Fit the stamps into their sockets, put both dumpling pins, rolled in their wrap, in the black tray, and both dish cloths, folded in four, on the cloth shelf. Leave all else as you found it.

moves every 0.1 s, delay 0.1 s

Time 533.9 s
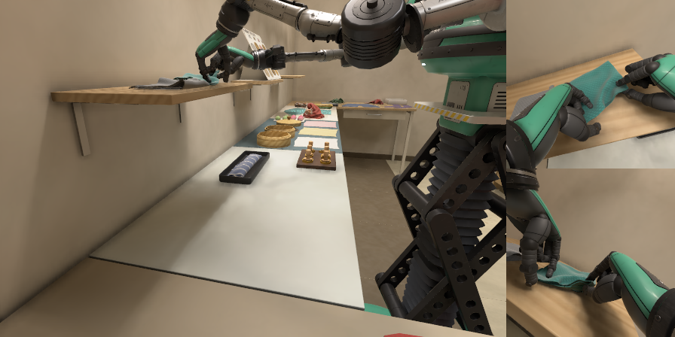C519 R469502482431565469431428502000t515536625i517552626m506544574r490540566l479539560e594483537 L474505459511593535599493488020t515477624i515429625m507457574r490459566l479461559e550484381

Rt500506500
Rt500507499
Rt500507498i500496499
Rt501511496i502490497m500500498r500500498l500500498
Rt501516494i502485494m500500497r500500497
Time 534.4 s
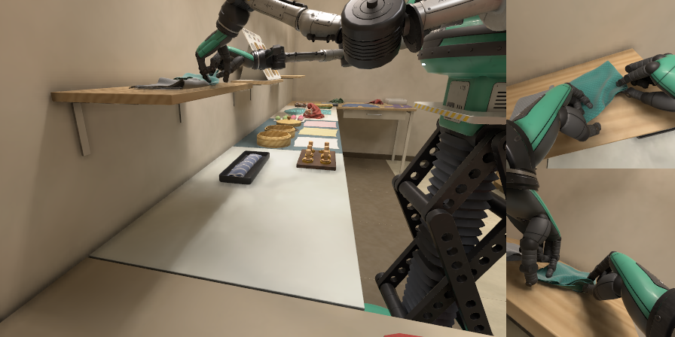C519 R469502483431565469431428502000t515537626i517553626m506544574r490540566l479539560e594483536 L474505459511593535599493488020t515477624i515429625m507457574r490459566l479461559e550484381

Rt502517494i503484494m500500497l501500497
Rm500500497r500500497l501501497
Rm500500497r500500497
Rm500500497l500500498
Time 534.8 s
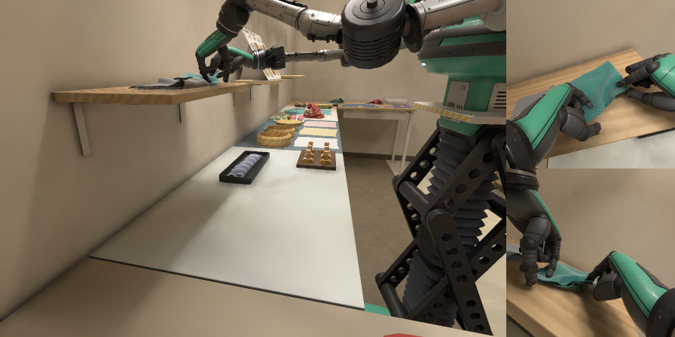C519 R469502483431565469431428502000t516537625i520551626m506544571r490540563l479539556e594483536 L474505459511593535599493488020t515477624i515429625m507457574r490459566l479461559e550484381

Rt500518494m500500497r500500497l500500498 Li498500501
Rm500500497l500500498 L500504499
R499499500m500500497r500501497l500501498 L500502499
R499498500m500500497l500501498 L501499498499500499500i499500500
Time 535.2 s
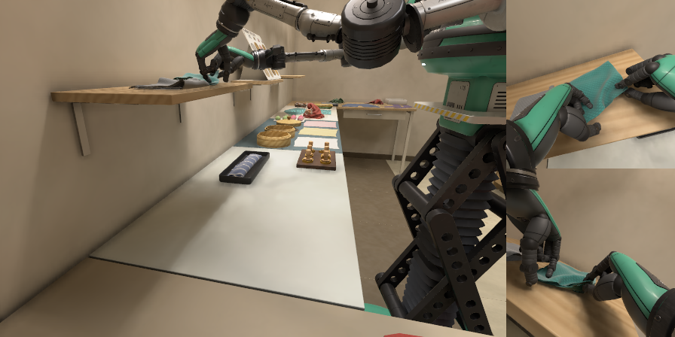C519 R469502483431565469431428502000t516538625i522550626m506544567r490540559l479540554e594483537 L474504459511593535599493488020t515477624i515429626m507457574r490459566l479461559e550484381

R499498500m500500497r500501498 L501493496499501500500
R500497500m500501498r500501498 L502486495500501501500
R502496500500501499500l500501499 L503480495501502502500i500500499
R505494499501501499500r499501499 L505480492501503502500i501500499
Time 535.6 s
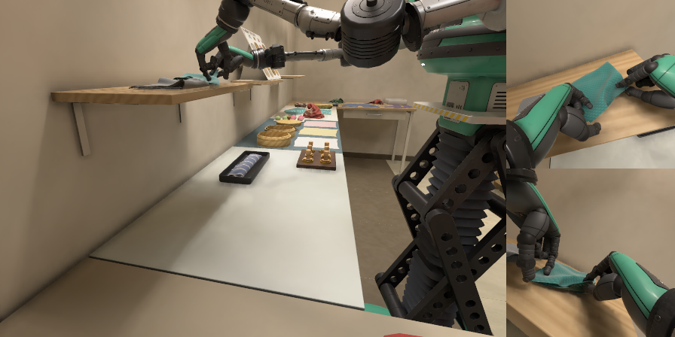C519 R469501483431565469431428502000t515538625i522550626m506544563r490541557l479541552e593482537 L474502458511593534599493487020t515477624i514429626m507457574r490459566l479461559e549483380

R507492498501502498500r499502499 L508483488501503502500
R508491497502503496500e501481505 L511489484502503502500
R510489496502504495500e500477505 L512494480502503502500
R511487496502504494500e502480505 L512496477502503502500
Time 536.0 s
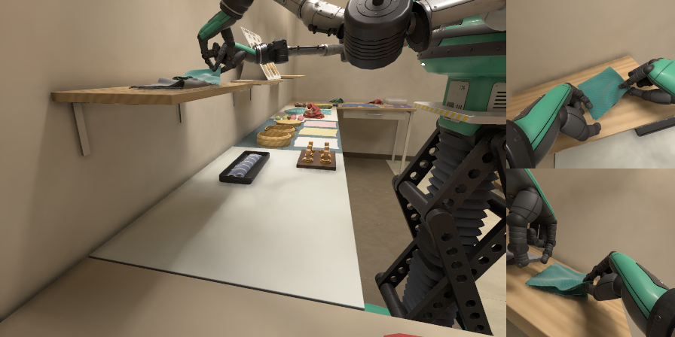C519 R471498482432568473428430503000t514538625i522550626m506545563r490543556l478542551e594477538 L477495453509593536598497483020t515477624i515429625m507457574r490459566l479461559e549485373

R512489496502504494500e502483504 L511496477503503502500
R512488496503505494500e500484502 L512496478503503502500
R512489496503505494500 L512497478502503502500
R513489496503505493500 L512499479502503501500
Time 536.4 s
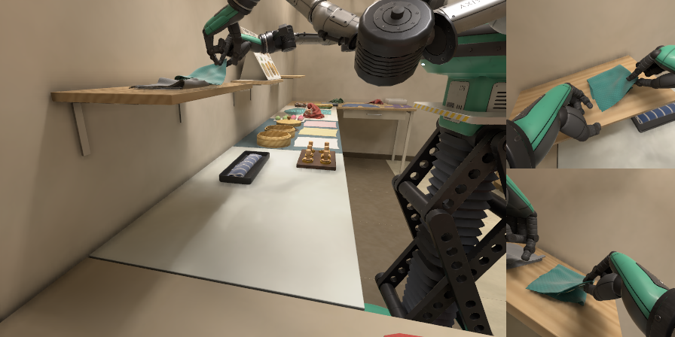C519 R476493481436574480423436507000t514539625i522550626m506545563r490543556l478542551e594469540 L482493444507592539598502479020t515477624i515429625m507457574r490459566l479461559e551491362

R515490494503505492500 L512501480503502501500
R516491493504505492500 L513502482503502500500
R517493493505506492500 L514502483503502500500e510508478
R519494493505506491500 L515504484503501500500
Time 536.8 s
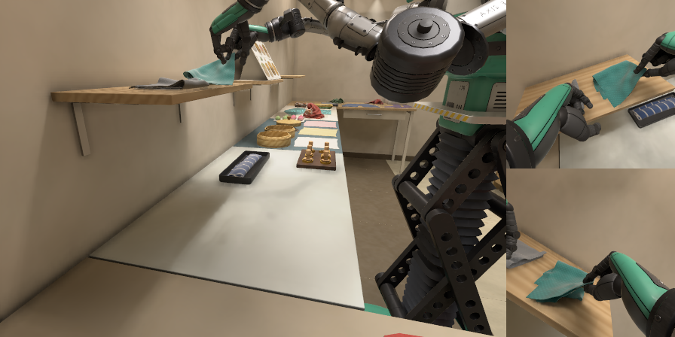C519 R483489479444582488417445510000t514539625i522550626m506545563r490543556l478542551e594465540 L488493435506590542597504476020t515477624i515429625m507457574r490459566l479461559e555496353

R520494491505506490500 L515506484504501499500
R521495490506506489500 L516508485504501499500
R522495491506506489500 L516508486504500499500
R522497492506506489500 L515508488503500498500
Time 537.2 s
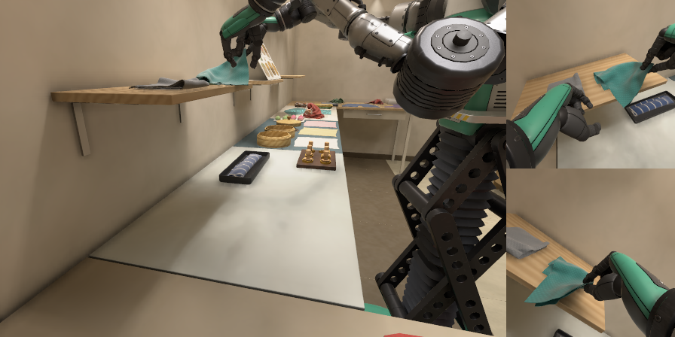C519 R492487476455589499411456514000t513539625i522550626m506545563r490543556l478542551e592460538 L495495429507588547597506475020t515477624i515429625m507457574r490459566l479461559e561501344

R521500492506506489500 L515507490503501498500
R520502492506505490500e488488489 L513508490504501499500
R520505491506505490500 L511509490504500499500
R520507491505505490500 L510510492503500498500
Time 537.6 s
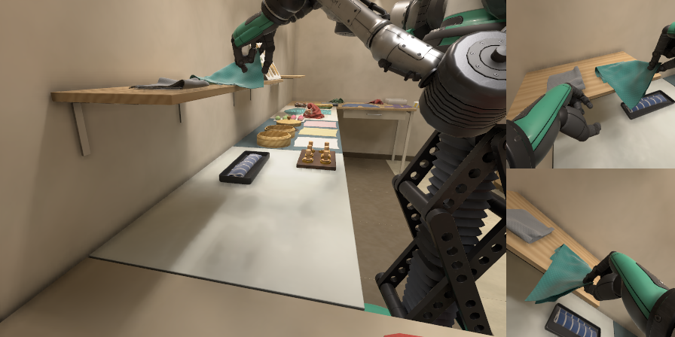C519 R502487473470595511407468518000t513539625i522550626m506545563r490543556l478542551e587456535 L501498424509585552597506475020t515477624i515429625m507457574r490459566l479461559e567505337

R519508492505504490500 L509508492503501499500
R519510493506504490500 L509509493504501499500
R518511493505503490500 L508509493504500499500
R516511494504503491500 L508508494503500499500
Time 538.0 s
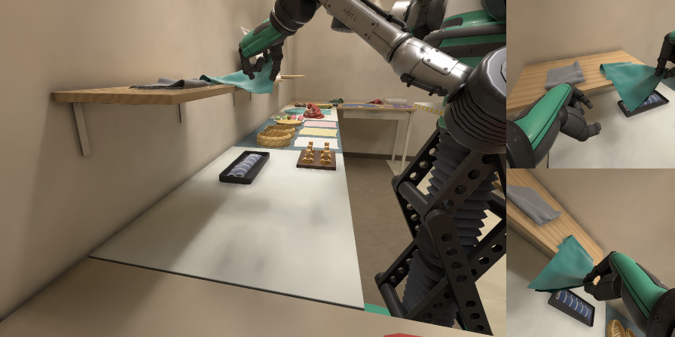C519 R512491470485597520404481522000t513539625i522550626m506545563r490543556l478542551e583454531 L505502420510582556597506474020t515477624i515429625m507457574r490459566l479461559e573509332

R514509496504503493500i498486494 L506507495502500499500
R511507497503502495500 L504505497502500499500
R507505498502501496500 L502504499
R503503498i494490496
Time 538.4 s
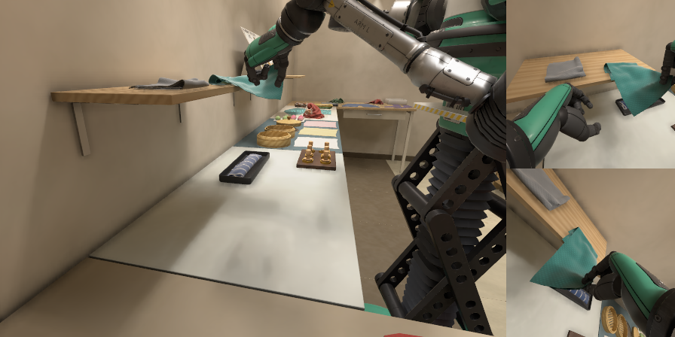C519 R518495468496596526404489525000t511543624i525547625m506545563r490543556l478542551e580454528 L508505418511579560597505475020t515477624i515429625m507457574r490459566l479461559e578511329

L501501500
Ri495490495
Rt509512497i499487494
hold
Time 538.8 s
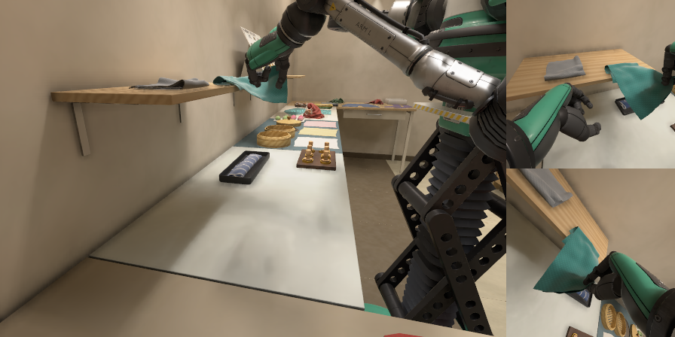C519 R519496468498596527404491525000t507544623i520548625m506545563r490543556l478542551e579454527 L508506418511579560597505475020t515477624i515429625m507457574r490459566l479461559e578511329

hold
hold
R501499500t512515496
hold
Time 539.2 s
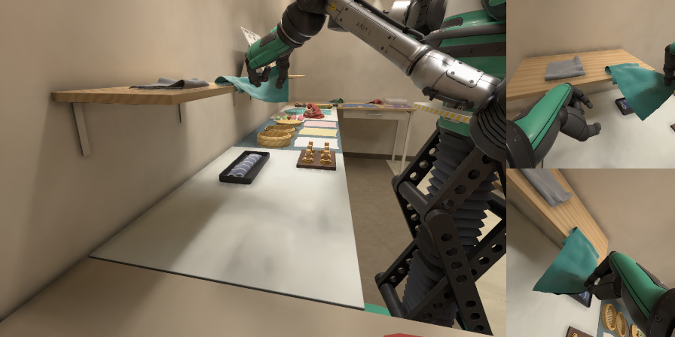C519 R519496468498596527404491525000t504542623i518545623m506545563r490543556l478542551e579454527 L508506418511579560597505475020t515477624i515429625m507457574r490459566l479461559e578511329

hold
hold
hold
hold
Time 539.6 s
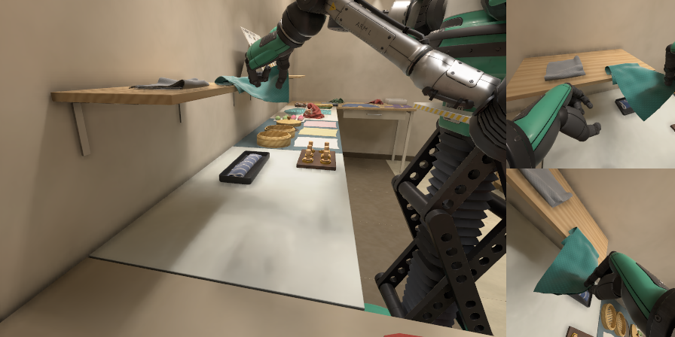C519 R519496468498596527404491525000t504542623i518545623m506545563r490543556l478542551e579454527 L508506418511579560597505475020t515477624i515429625m507457574r490459566l479461559e578511329

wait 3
L501500501501499501500t500505500i500496500
L503501502501498502500i500495500
L506502503502496503500
L510503505502494504500
L513504506503492506500
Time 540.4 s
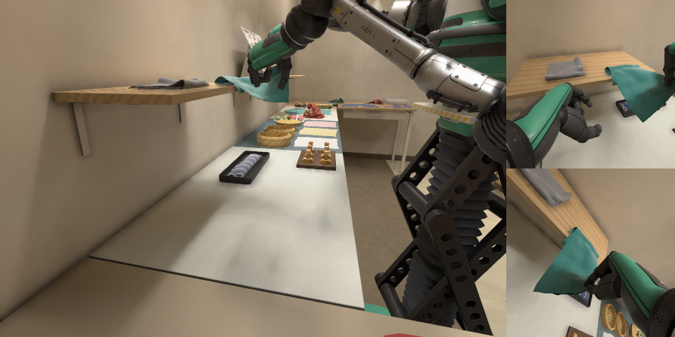C519 R519496468498596527404491525000t504542623i518545623m506545563r490543556l478542551e579454527 L509507419507579562597508478026t515482624i515424625m506457574r490459566l479461559e580512328

L515506507504490507500
L517507508505489508500
L517507508505489508500
L518506508505489508500
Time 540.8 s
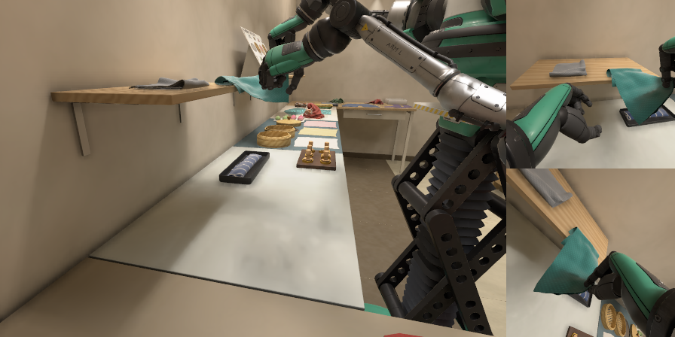C519 R519496468498596527404491525000t504542623i518545623m506545563r490543556l478542551e579454527 L515509422490575566598519493027t515482624i515424625m506457574r490459566l479461559e590518328

L518506509505489509500
L517507510504488509500
L516507511504488508500
L514506511504489508500
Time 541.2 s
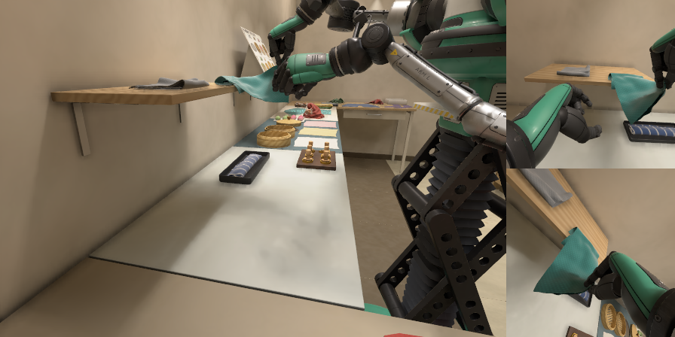C519 R519496468498596527404491525000t504542623i518545623m506545563r490543556l478542551e579454527 L522512426470567567594531511027t515482624i515424625m506457574r490459566l479461559e604527335

L513506512504489508500
L512506515504489508500
L511506517504489508500
L509505519504489508500e531504533
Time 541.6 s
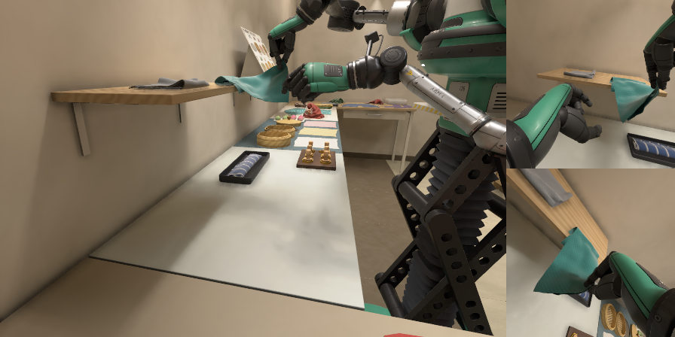C519 R519496468498596527404491525000t504542623i518545623m506545563r490543556l478542551e579454527 L527514432451559565587541529027t515482624i515424625m506457574r490459566l479461559e620534347

L508506520504490508500e521501528
L507506522504490508500e509501523
L507506523504490507500e499502520
L506504523504491507500e491502518
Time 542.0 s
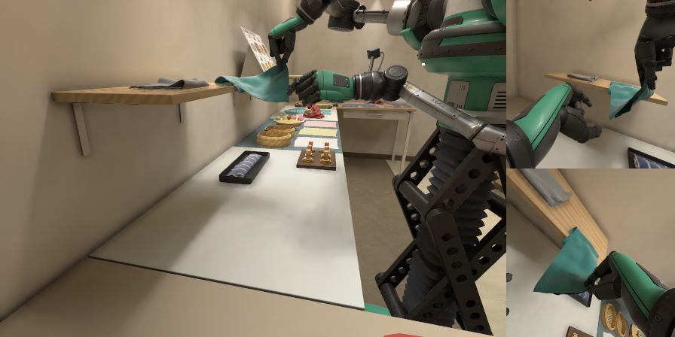C519 R519496468498596527404491525000t504542623i518545623m506545563r490543556l478542551e579454527 L530516440435548559576548544027t515482624i515424625m506457574r490459566l479461559e629535359

L505504522503491507500e486502516
L503503519503492506500e485502515
L502501515503494504500e488501513
L502500510502497503500
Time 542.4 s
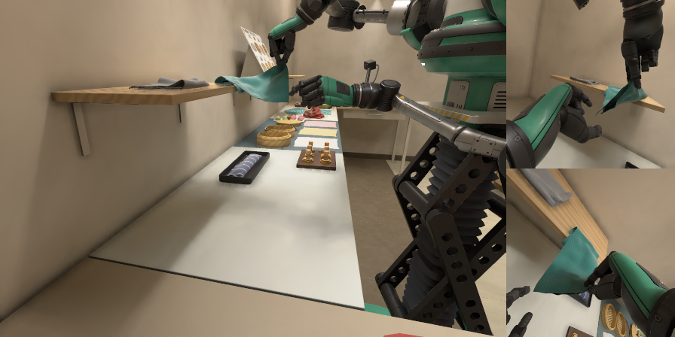C519 R519496468498596527404491525000t504542623i518545623m506545563r490543556l478542551e579454527 L532518450423538552564552556027t515482624i515424625m506457574r490459566l479461559e624536367

L502500506500498502500
L501500502500499501500
L500500500
hold
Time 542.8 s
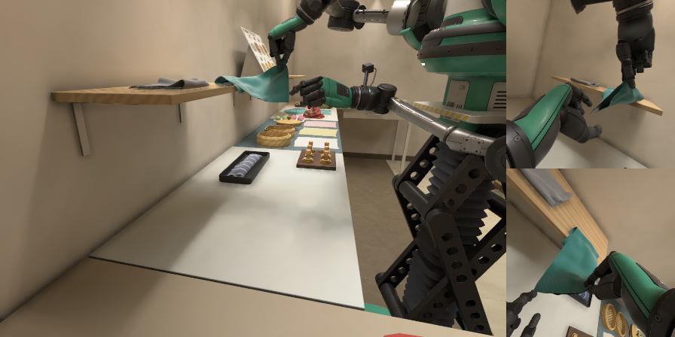C519 R519496468498596527404491525000t504542623i518545623m506545563r490543556l478542551e579454527 L532518453420535549560553560027t515482624i515424625m506457574r490459566l479461559e622536370

hold
hold
L499500501
hold
L496500502
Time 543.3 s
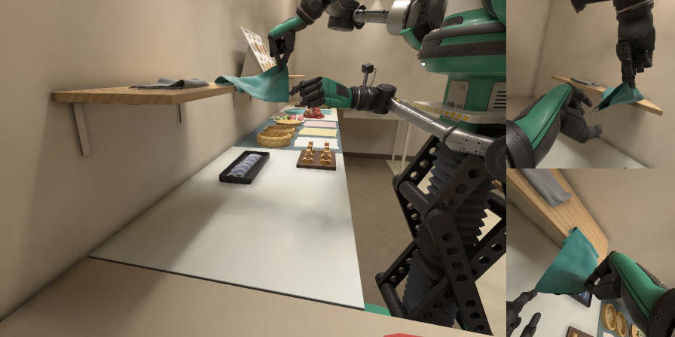C519 R519496468498596527404491525000t504542623i518545623m506545563r490543556l478542551e579454527 L532518453420535550560553560027t515482624i515424625m506457574r490459566l479461559e622536370

L493499502
L491499503e491501504
L489499504e486500503
L487499504e484500503
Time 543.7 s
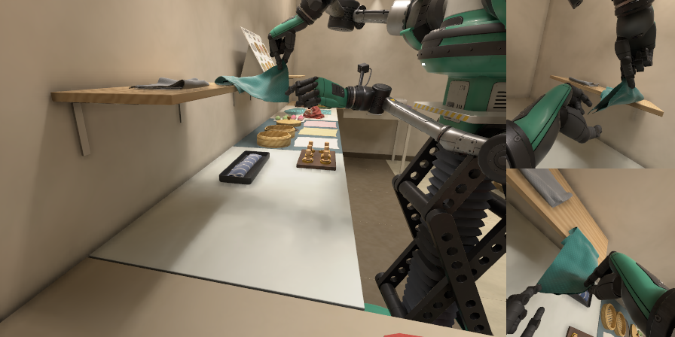C519 R519496468498596527404491525000t504542623i518545623m506545563r490543556l478542551e579454527 L529518454420535550560553560027t515482624i515424625m506457574r490459566l479461559e620536371

L486498504e484499503
L487499504e487499504
L488499503e491499505
L490498502e493499505
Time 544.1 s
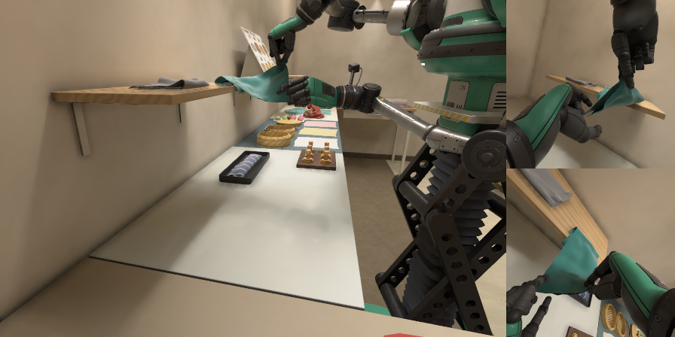C519 R519496468498596527404491525000t504542623i518545623m506545563r490543556l478542551e579454527 L523517456420535550560553560027t515482624i515424625m506457574r490459566l479461559e613536373

L493499502
L495499502
L497499501
hold
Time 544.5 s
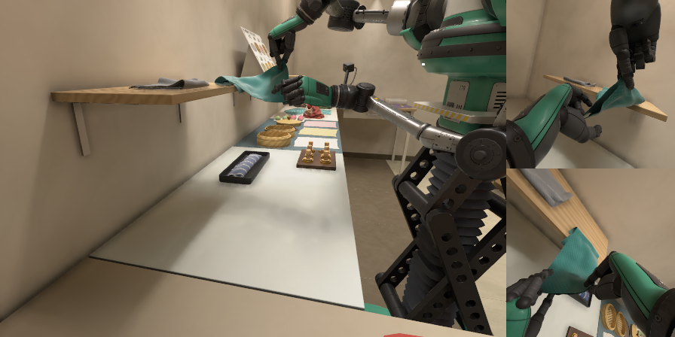C519 R519496468498596527404491525000t504542623i518545623m506545563r490543556l478542551e579454527 L520517457420535550560553560027t515482624i515424625m506457574r490459566l479461559e611536374

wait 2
Lt500494500i500504500
hold
Lt500494500i500504500
Lt500496500i500504500
Lt500496500
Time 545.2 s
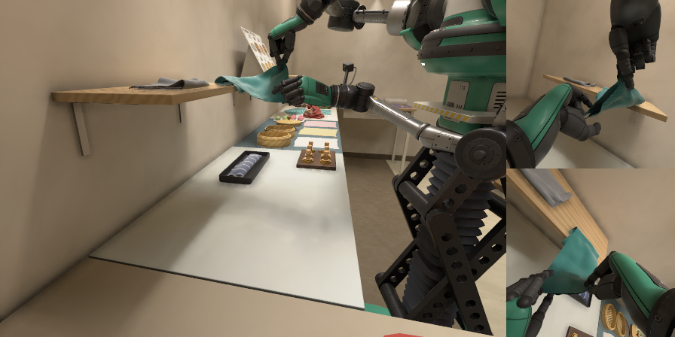C519 R519496468498596527404491525000t504542623i518545623m506545563r490543556l478542551e579454527 L520517457420535550560553560019t515476624i515428625m506457574r490459566l479461559e611536374

Lt500496500i500504500
Lt500496500i500504500
Lt500496500i500504500
Lt500496500i500504500
Lt500496500i500504500
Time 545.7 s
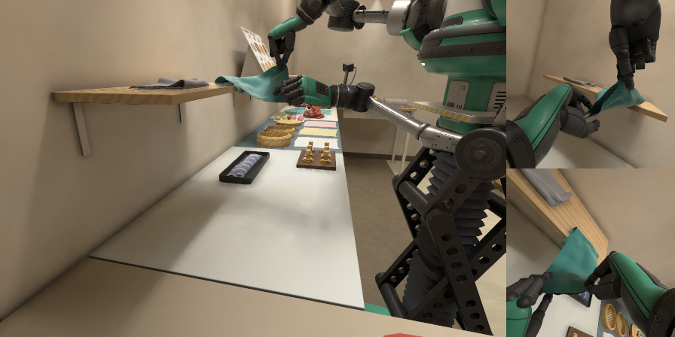C519 R519496468498596527404491525000t504542623i518545623m506545563r490543556l478542551e579454527 L520517457420535550560553560011t515471624i515433625m506457574r490459566l479461559e611536374

Lt500496500i500504500
Lt500496500i500504500
Lt500496500i500504500
Lt499496500i500504500
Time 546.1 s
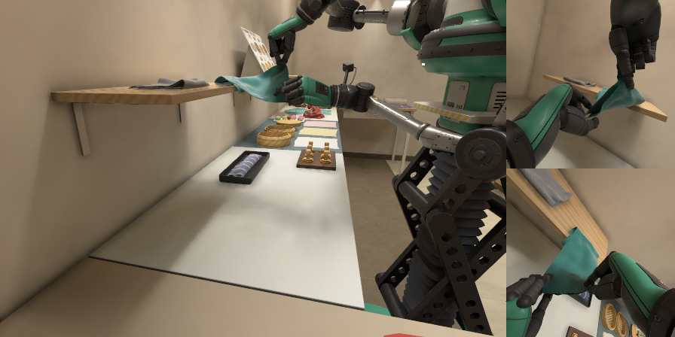C519 R519496468498596527404491525000t504542623i518545623m506545563r490543556l478542551e579454527 L520517457420535550560553560004t515466624i515438625m507457574r490459566l479461559e611536374

Lt499496500i500504500
Lt500495500i501504500
Lt500495500i500505500
Lt500495500i500505500
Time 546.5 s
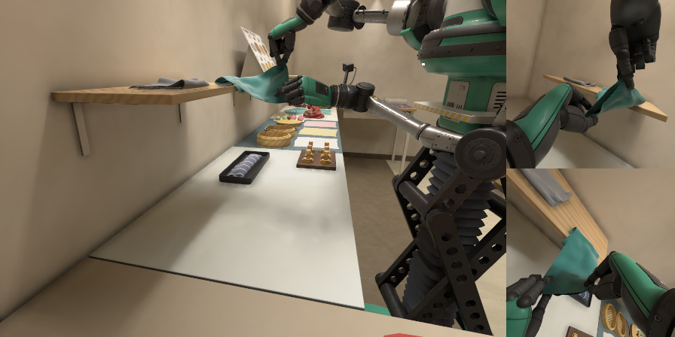C519 R519496468498596527404491525000t504542623i518545623m506545563r490543556l478542551e579454527 L520517457420535550560553560000t515461625i516442625m506457574r490459566l479461559e611536374

Lt500494500i500505500
Li501506500
Lt500493499i501507499
Li501509498
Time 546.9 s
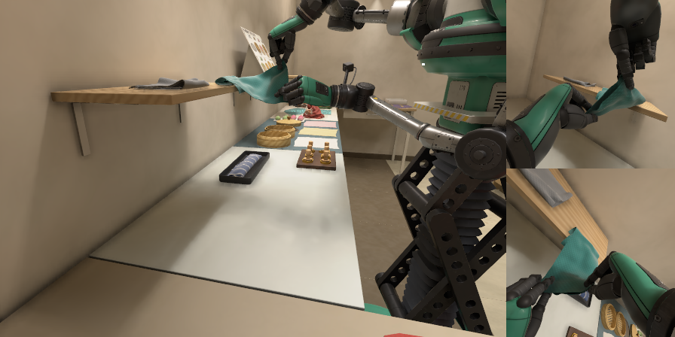C519 R519496468498596527404491525000t504542623i518545623m506545563r490543556l478542551e579454527 L520517457420535550560553560000t515459626i516444627m506457574r490459566l479461559e611536374

Lt501491497i502509497
Lt501486496i502514496m500500498r500500498l500499498
Lt502483495i503516495m500500497r500500497l501500497
Lm500500497
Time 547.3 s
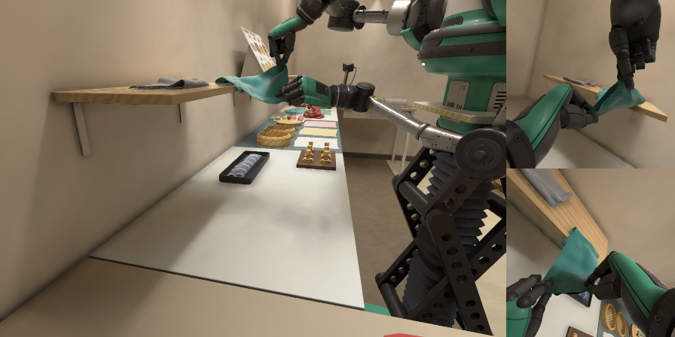C519 R519496468498596527404491525000t504542623i518545623m506545563r490543556l478542551e579454527 L520517457420535550560553560000t515460626i516446626m506457573r490459565l479461558e611536374

Lm500500497r500500497l501500497
Lm500500497r500500497
Lm500500497l500500498
Lm500500497r500500497l500500498
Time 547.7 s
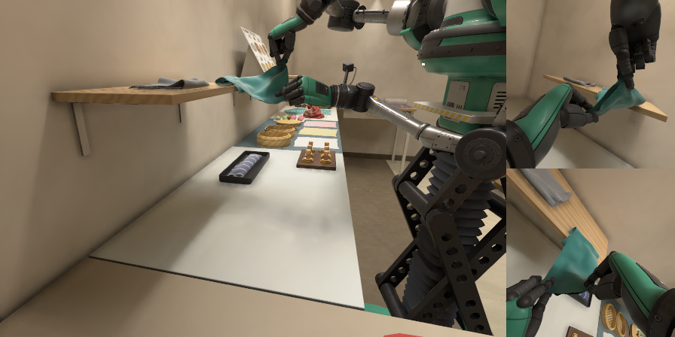C519 R519496468498596527404491525000t504542623i518545623m506545563r490543556l478542551e579454527 L520517457420535550560553560000t516460626i518446626m507457569r490459561l479461555e611536374

Lm500500497l500500498
L499498500m500500497r500499497l500499498
R500499501499499501500 L498496499498501499500m500500497l500499498
R499498502496498503500 L497493498497503498500r500499498e495500495
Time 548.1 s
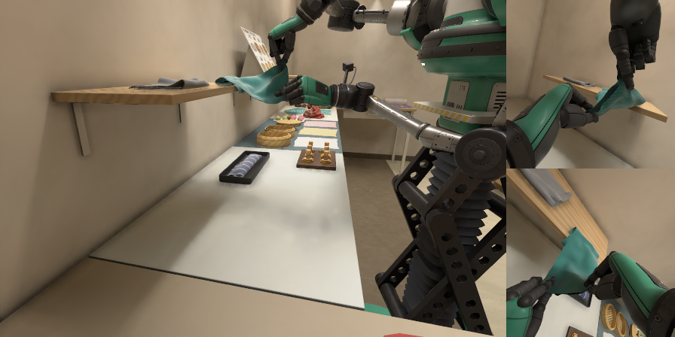C519 R519496468498596527404491525000t504542623i518545623m506545563r490543556l478542551e579454527 L519516457421535550560553559000t516460626i518446626m507457566r490459558l479460553e611536375

R498496503494498505500 L496490497496505498500m500499498l500499499e489499490
R496493504493498507500 L493486497493507498500r499499499e482498486
R495491505491497508500 L490483496492509497500m500499499l500499499e474496483
R494490505490496509500 L489482495491510496500m500499499r499499499e468493481
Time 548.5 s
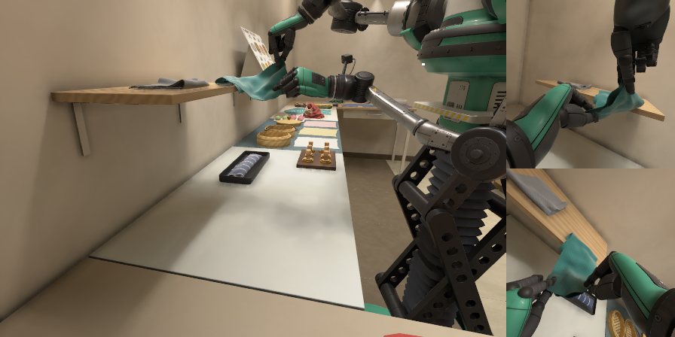C519 R518494469489598518404485523000t504542623i518545623m506545563r490543556l478542551e583455531 L517512456426542553567556549000t516460626i518446626m507456563r490458557l478459551e606535371

R494490506490495509500 L489481495491510496500r500499499e465490480
R494491506490496510500 L489480496491510496500e463486481
R495492505490496510500 L488479497491510496500e466485485
R495491504490496509500 L488479497491510496500e471485490
